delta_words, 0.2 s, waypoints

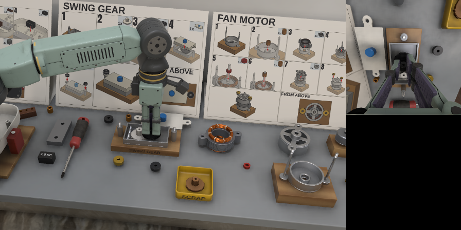R -24 623 737, 0 100 0, -8 0 -100, 14. Camera 686, 3 62 78, 100 -5 0

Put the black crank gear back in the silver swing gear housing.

R down 3 tipaway 0 close 5
